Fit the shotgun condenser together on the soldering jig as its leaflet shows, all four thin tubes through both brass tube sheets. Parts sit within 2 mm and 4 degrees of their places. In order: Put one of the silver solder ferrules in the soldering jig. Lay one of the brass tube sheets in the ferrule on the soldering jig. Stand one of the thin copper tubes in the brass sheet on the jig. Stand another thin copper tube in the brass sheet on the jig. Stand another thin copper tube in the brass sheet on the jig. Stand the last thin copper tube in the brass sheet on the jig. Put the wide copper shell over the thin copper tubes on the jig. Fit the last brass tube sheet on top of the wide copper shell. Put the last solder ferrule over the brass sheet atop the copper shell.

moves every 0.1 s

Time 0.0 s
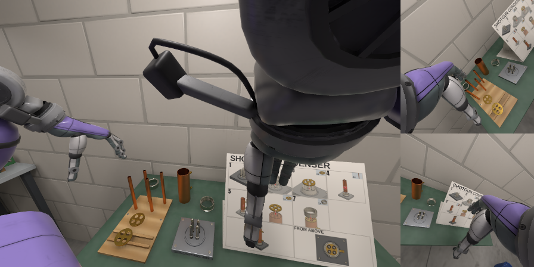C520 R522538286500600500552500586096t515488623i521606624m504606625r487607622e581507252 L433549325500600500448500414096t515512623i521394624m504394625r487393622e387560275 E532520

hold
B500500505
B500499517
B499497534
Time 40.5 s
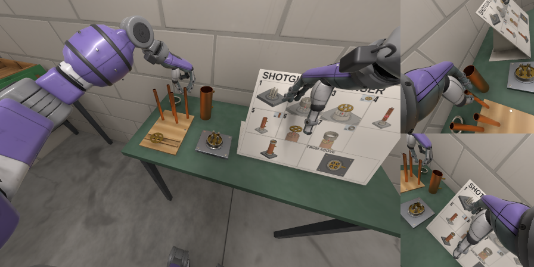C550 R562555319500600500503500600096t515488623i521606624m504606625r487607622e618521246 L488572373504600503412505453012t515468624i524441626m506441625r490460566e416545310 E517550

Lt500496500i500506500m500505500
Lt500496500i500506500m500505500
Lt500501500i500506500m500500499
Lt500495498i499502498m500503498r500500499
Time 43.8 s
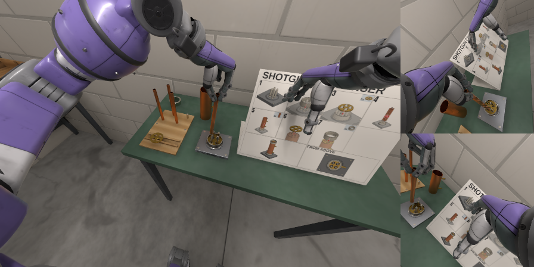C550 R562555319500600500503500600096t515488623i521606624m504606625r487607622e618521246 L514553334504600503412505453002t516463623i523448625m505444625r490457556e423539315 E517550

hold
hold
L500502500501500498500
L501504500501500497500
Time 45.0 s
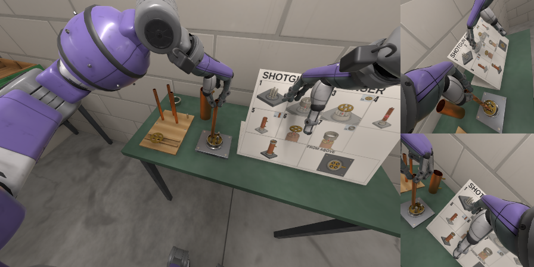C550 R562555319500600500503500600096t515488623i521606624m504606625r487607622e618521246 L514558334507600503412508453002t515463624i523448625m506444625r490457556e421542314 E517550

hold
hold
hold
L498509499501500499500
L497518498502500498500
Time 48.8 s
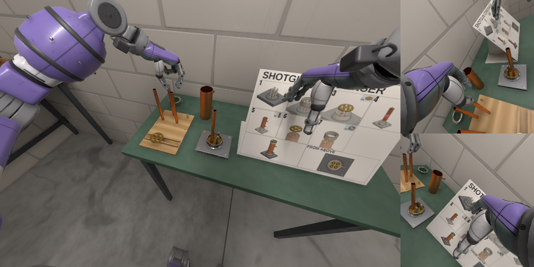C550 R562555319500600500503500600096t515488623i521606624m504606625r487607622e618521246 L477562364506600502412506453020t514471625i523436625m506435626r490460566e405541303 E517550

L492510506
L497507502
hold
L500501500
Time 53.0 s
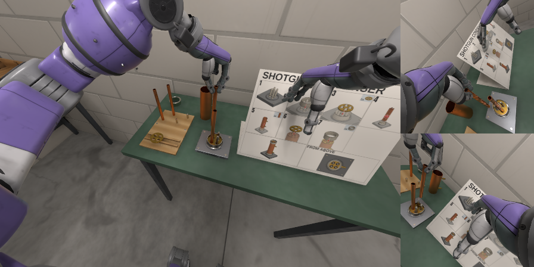C550 R562555319500600500503500600096t515488623i521606624m504606625r487607622e618521246 L514553344505600502412506453003t515462624i524444625m506444625r490457556e424538316 E517550

L502499498
hold
hold
hold
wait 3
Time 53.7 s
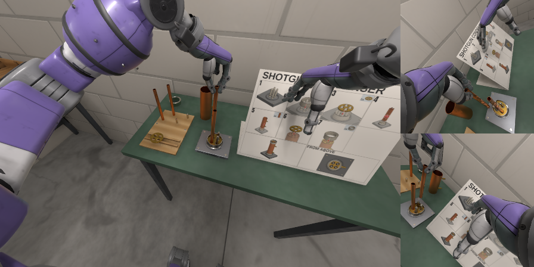C550 R562555319500600500503500600096t515488623i521606624m504606625r487607622e618521246 L514553344505600502412506453003t515462624i524444625m506444625r490457556e424538316 E517550

L501501496
L502503491
L503503489
L503503490
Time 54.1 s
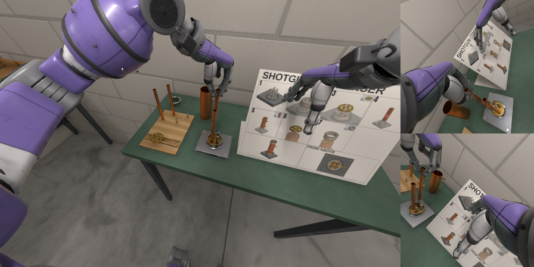C550 R562555319500600500503500600096t515488623i521606624m504606625r487607622e618521246 L515554340505600502412506453003t515462624i524444625m506444625r490457556e424539316 E517550

L502501494
L500501498
L500502500
L500505500
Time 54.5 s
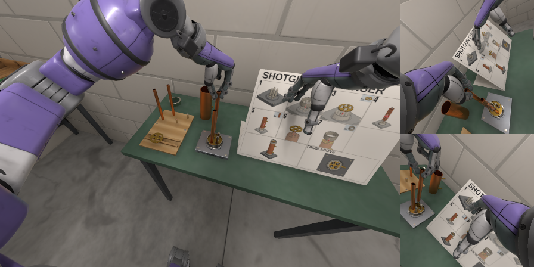C550 R562555319500600500503500600096t515488623i521606624m504606625r487607622e618521246 L515555339505600502412506453003t515462624i524444625m506444625r490457556e424539315 E517550

L500508499
L500509499
L500507500
L500504500
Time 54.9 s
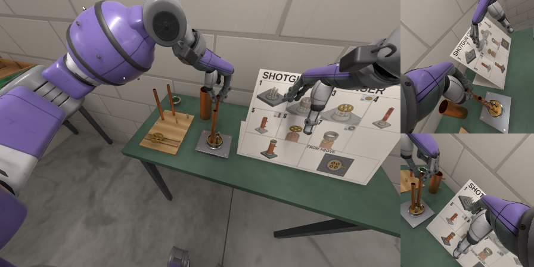C550 R562555319500600500503500600096t515488623i521606624m504606625r487607622e618521246 L515558339505600502412506453002t515462624i524444625m506444625r490457556e423541315 E517550

L500502500
L500501500
hold
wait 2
L499510498501500499500
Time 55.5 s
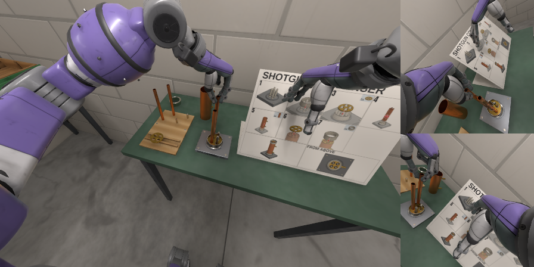C550 R562555319500600500503500600096t515488623i521606624m504606625r487607622e618521246 L515559339505600502412506453002t515462624i524444625m506444625r490457556e423541315 E517550

L497519497502500499500
L497520497
L498515499
L500510500
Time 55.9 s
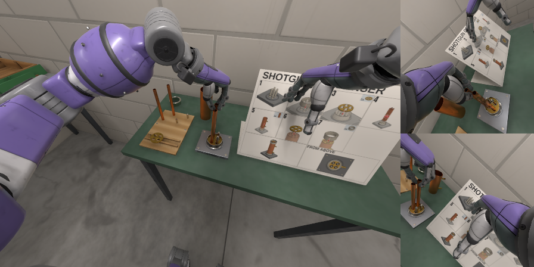C550 R562555319500600500503500600096t515488623i521606624m504606625r487607622e619521246 L514566338506600504412508453002t515462624i524444625m506444625r490457556e420545313 E517550

L500507500
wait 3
Lt501492497i499505498m500504498
Lt500499500i500501500m500501500
Lt500501500i500499500m500499500
L501500501t500501500i500498500m500498500
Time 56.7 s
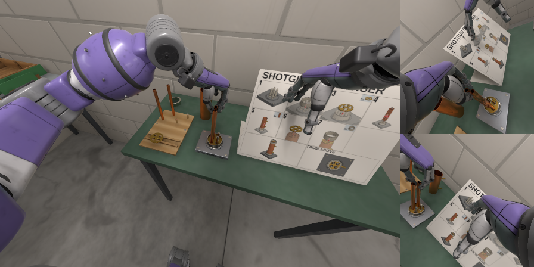C550 R562555319500600500503500600096t515488623i521606624m504606625r487607622e618521246 L514567338506600504412507453005t515463624i525443626m506443625r490457556e420546312 E517550

Lt500502500i500498500m500497500
L500500500t500502500i500497500m500497500
Lt500506500i500493500m500493500r500501504
Li499494500m500495500r500502506
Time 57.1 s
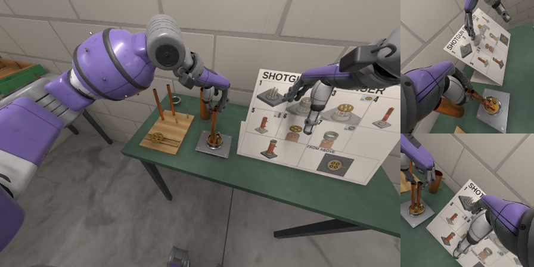C550 R562555319500600500503500600096t515488623i521606624m504606625r487607622e618521246 L514567338506600504412507453012t515466624i524439626m506439625r490457557e420546312 E517550

Li499496500r500503507
Lt500502500r500501505
Lr500500504
hold
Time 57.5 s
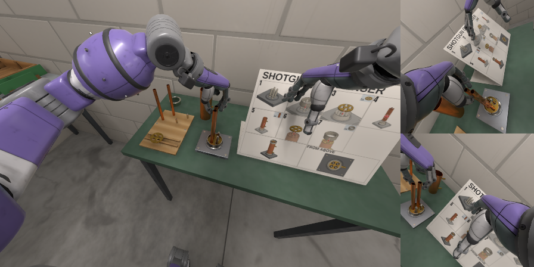C550 R562555319500600500503500600096t515488623i521606624m504606625r487607622e618521246 L514567338506600504412507453019t515470624i524435626m506436625r490460564e420546312 E517550

L500494501r500500502
L500482502
L491478509
L475485522
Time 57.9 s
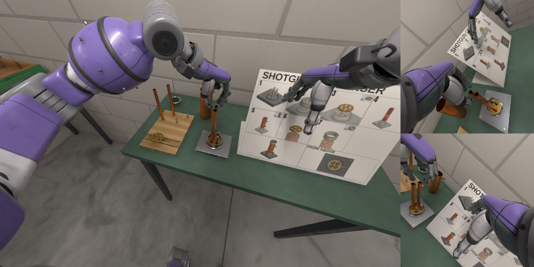C550 R562555319500600500503500600096t515488623i521606624m504606625r487607622e618521246 L513562340506600504412507454020t515470624i523435626m506436625r490460566e420543313 E517550

L462494533e477492489
L457500537499500500500
L458501537
L458502539
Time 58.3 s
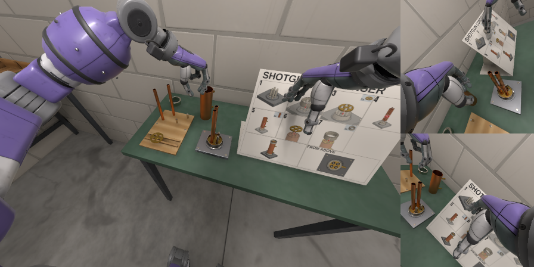C550 R562555319500600500503500600096t515488623i521606624m504606625r487607622e619521246 L497561354506600503412507454020t515470624i523435626m506436625r490460566e412541309 E517550

L459501539500499501500
L458501538
L460502537500500501500
L462504535
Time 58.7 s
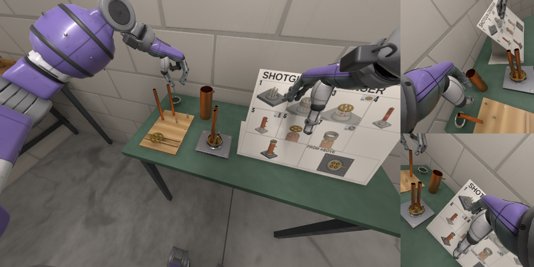C550 R562555319500600500503500600096t515488623i521606624m504606625r487607622e618521246 L480561369506600503412506453020t515470624i523435626m506436625r490460566e409541307 E517550

L470507529500500501500
L481510518
L490510509
L496507504
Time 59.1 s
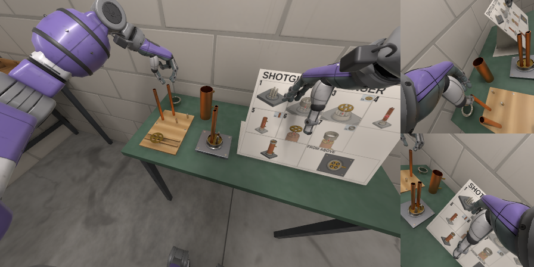C550 R562555319500600500503500600096t515488623i521606624m504606625r487607622e618521246 L471565378505600502412506453020t515470624i523435626m506436625r490460566e411541308 E517550

L499504501
hold
hold
hold
hold
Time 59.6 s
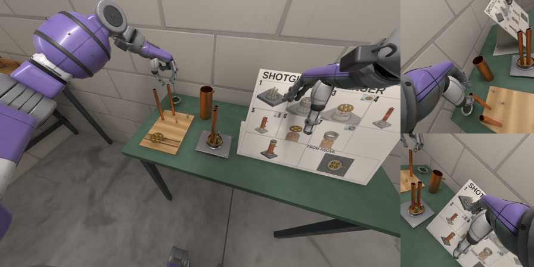C550 R562555319500600500503500600096t515488623i521606624m504606625r487607622e618521246 L470566378505600503412506453020t515470624i523435626m506436625r490460566e411542308 E517550

hold
L500506500e498499499
L500512500
L500515500
L500514500
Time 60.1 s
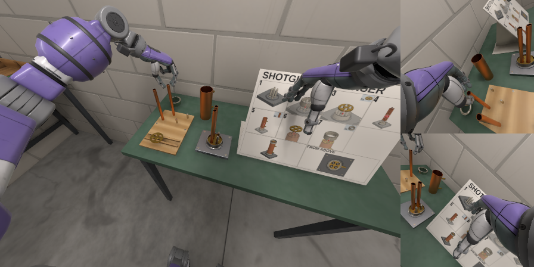C550 R562555319500600500503500600096t515488623i521606624m504606625r487607622e618521246 L470570378505600503412506453020t515470624i523435626m506436625r490460566e410542307 E517550

L500509500
hold
hold
Lt500498500i500504500m500503500
Lt500496500i500506500m500505500
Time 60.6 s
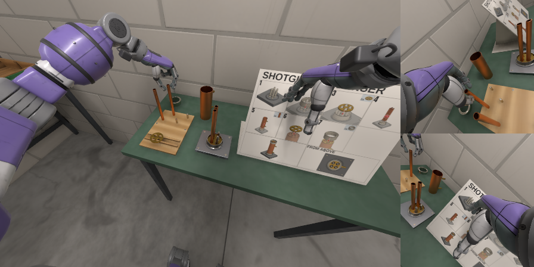C550 R562555319500600500503500600096t515488623i521606624m504606625r487607622e618521246 L470572378505600503412506453017t515469624i524437626m506437625r490460566e410543307 E517550

Lt500496500i500506500
Lt500496500i500506500m501505500
Lt500496500i500506500m501505500
Lt500496500i500506500m500505500
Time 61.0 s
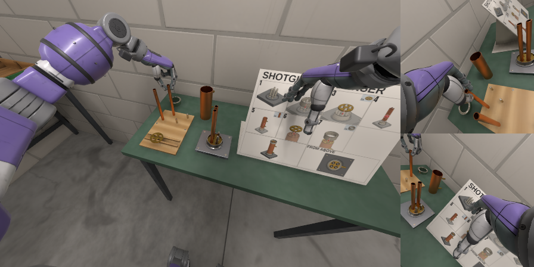C550 R562555319500600500503500600096t515488623i521606624m504606625r487607622e618521246 L470572378505600503412506453007t515466625i524444626m507443626r490460566e410543307 E517550

Lt500499500m500501500
Lt500493497i499503498m499503498r500500499
Lt501486495i499505497m499505497r500500497
Lt502485495i499505497m499506497
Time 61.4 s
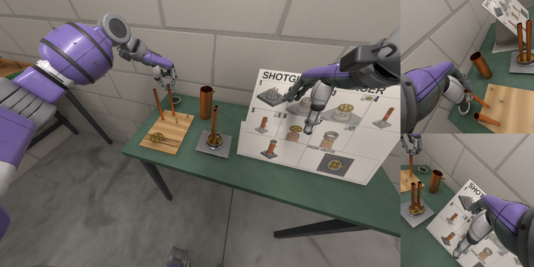C550 R562555319500600500503500600096t515488623i521606624m504606625r487607622e618521246 L470572378505600503412506453004t515463624i524446625m506444625r490460564e410543307 E517550

Lt501489497i499505498m500505498r500500497
L500498500m500506497r500500497
L500487500
L501475499r500500497
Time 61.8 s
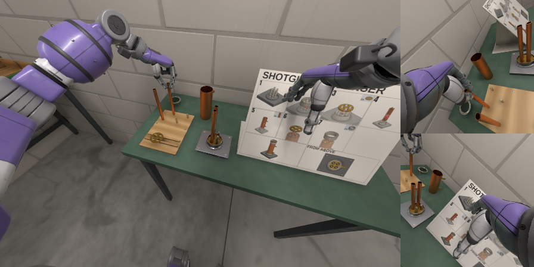C550 R562555319500600500503500600096t515488623i521606624m504606625r487607622e618521246 L470569378505600503412506453003t516463624i524446625m506444625r490460561e410543307 E517550

L506466491
L512465481499500501500t500489496i498505498r500499497
L519465471t500488496i498506498m500507497r500499497
L524467464t500486495i498507498
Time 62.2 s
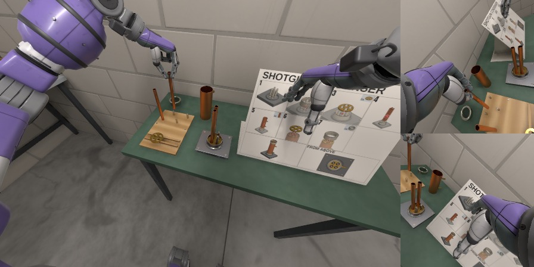C550 R562555319500600500503500600096t515488623i521606624m504606625r487607622e618521246 L476555370504600502412505453003t516463624i523446625m506444625r490459557e410538308 E517550

L527469461t500485494i499508497m500508496r500499498e497489499
L528468460m500509496e501486502
L526468461i498508497r500498499e504486504
L524469461e504487504
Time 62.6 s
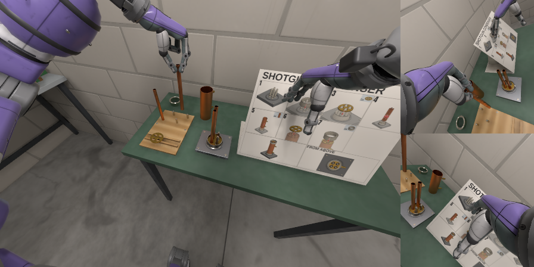C550 R562555319500600500503500600096t515488623i521606624m504606625r487607622e618521246 L487542354504600503412505453002t515462624i524447625m506444625r490457556e409533308 E517550

L524469462
L527467461
L529469460
L531474460
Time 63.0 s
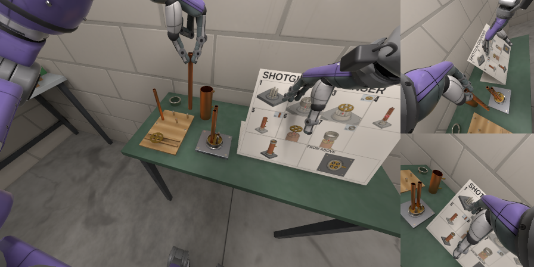C550 R562554319500600500503500600096t515488623i521606624m504606625r487607622e618521246 L498529337504600502412505453002t515463623i524447625m506443625r490456556e415526312 E517550

L533492464
L534513470500500499500
L530534482
L525546492
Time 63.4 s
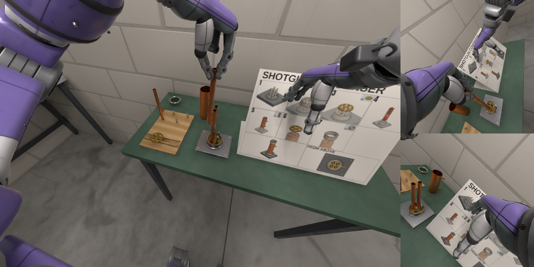C550 R562555319500600500503500600096t515488623i521606624m504606625r487607622e618521247 L511536327504600503412505453002t515463623i524447625m506443625r490456556e422526316 E517550

L519547499e503521501
L516542500t500488496i499506498
L510528501t500486495
L506519500t500488496
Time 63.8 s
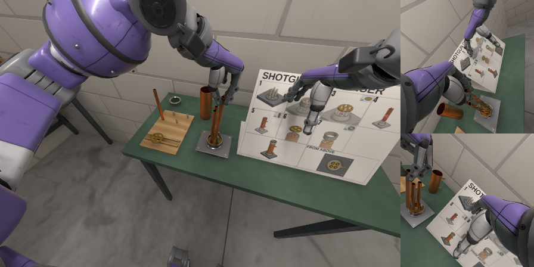C550 R562555319500600500503500600096t515488623i521606624m504606625r487607622e618521246 L517552327505600502412505453002t515463624i524447625m506444625r490456556e424535316 E517550

L503510500t500487496
L502505500
Lt500486495
Lt501485494i498506497m499510495
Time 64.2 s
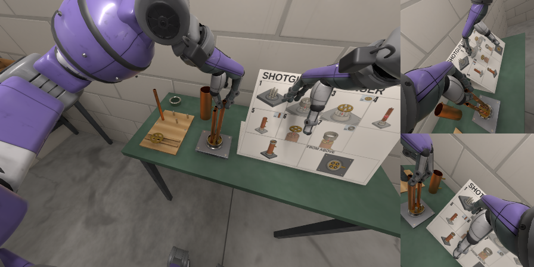C550 R562555319500600500503500600096t515488623i521606624m504606625r487607622e618521246 L518554327505600502412505453002t515463624i524448625m506444625r490456556e425536316 E517550

L500500501
hold
Lm500510495
hold
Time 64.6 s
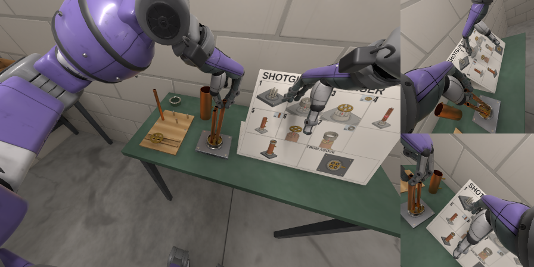C550 R562555319500600500503500600096t515488623i521606624m504606625r487607622e618521246 L518554327505600502412505453001t516462623i524448625m505444625r490456556e425536316 E517550

hold
L501501505
L502501511501500500500
L502502514
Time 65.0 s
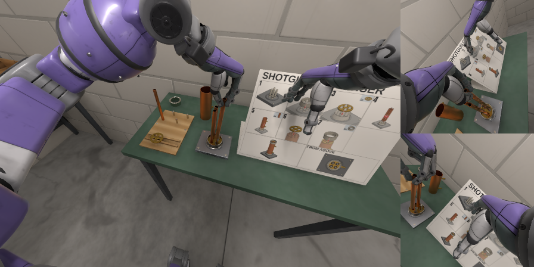C550 R562555320500600500503500600096t515488623i521606624m504606625r487607622e618521246 L518554330505600503412506453001t516462623i524448625m506444625r490456556e425537316 E517550

L502502513
L501502508
hold
L500502500501500499500
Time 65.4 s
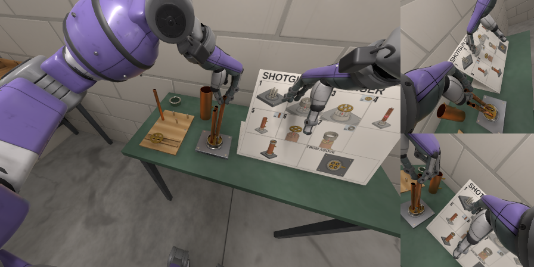C550 R562555319500600500503500600096t515488623i521606624m504606625r487607622e618521246 L519555333505600503412506453001t516462623i524448625m506444625r490456556e426537317 E517550

L500504499
L500506500t499486495
L500508500
L499507500
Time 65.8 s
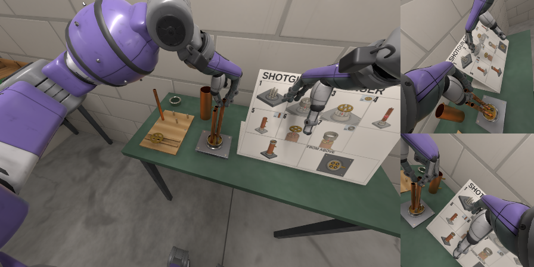C550 R562555319500600500503500600096t515488623i521606624m504606625r487607622e618521246 L519558333506600504412507453002t515462624i524448625m506444625r490456556e425539316 E517550

L499505500
L499502500
hold
hold
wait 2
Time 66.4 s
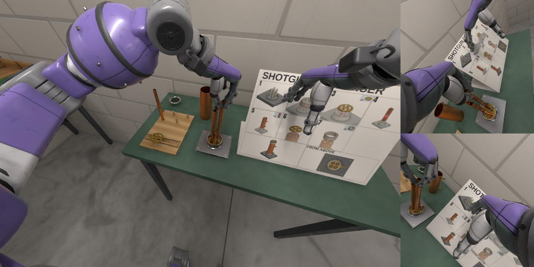C550 R562555319500600500503500600096t515488623i521606624m504606625r487607622e618521246 L518559333506600504412507453002t515462624i524448625m506444625r490456556e424540316 E517550

L499510497501500499500
L499519496503500499500
L499522497i498506498m500511494
L500517499
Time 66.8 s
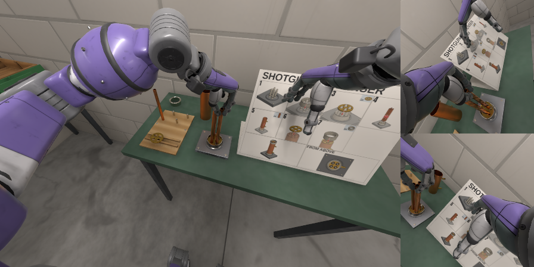C550 R562555319500600500503500600096t515488623i521606624m504606625r487607622e619521246 L518565332507600507412509453002t515463624i524448625m506444625r490456556e422543314 E517550

L500511500
L500507500
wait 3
Lt500492498i499503499m500505498
Lt500499500i500501500m500501500
Lt500501500i500499500m500499500
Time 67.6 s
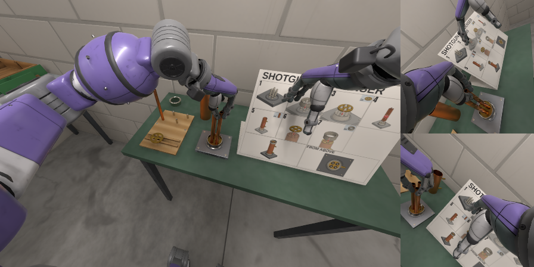C550 R562555319500600500503500600096t515488623i521606624m504606625r487607622e618521246 L518568332507600507412509453004t515464624i524447625m506443626r490456556e422545314 E517550

L500500500t500501500i500498500m500498500
Lt500502499i500497499m500498499
Lt500503500i500497500m500498500
Lt500507500i500489500m500494500r500502504
Lr500503506
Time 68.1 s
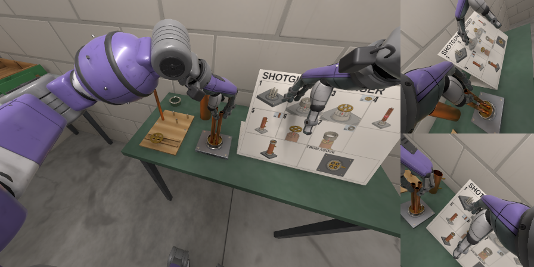C550 R562555319500600500503500600096t515488623i521606624m504606625r487607622e618521246 L518568332507600507412509453012t515468624i524442625m506439625r490457556e422545314 E517550

Lt500503500i500493500m500496500r500503506
Lr500501506
Lr500500505
hold
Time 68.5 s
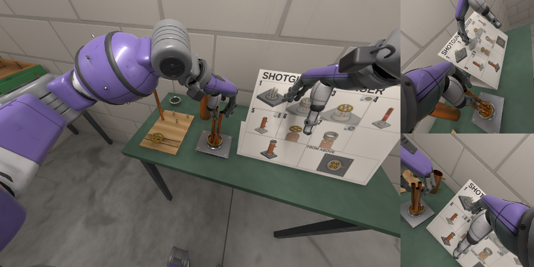C550 R562555319500600500503500600096t515488623i521606624m504606625r487607622e618521246 L518568332507600507412509453020t515471624i524435625m506435625r490460564e422545314 E517550

L499494499
L498483499
L491472504
L480467512
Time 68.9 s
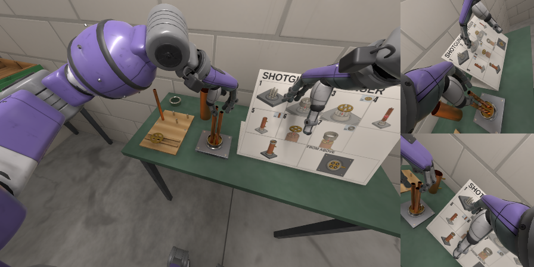C550 R562555319500600500503500600096t515488623i521606624m504606625r487607622e618521246 L517562332507600507412509453020t515471624i524435625m506435625r490459566e422542314 E517550

L468470520499500500500e479482492
L461481525e474487487
L456491529
L455497531499500501500
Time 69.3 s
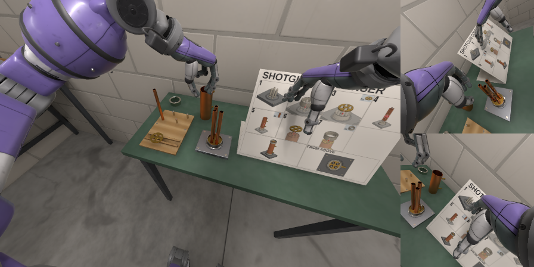C550 R562555319500600500503500600096t515488623i521606624m504606625r487607622e618521246 L502552342507600506412509453020t515471624i524435625m506435625r490459566e411536309 E517550

L456501530
L457501530499500501500
L455500530
L454499529499500501500
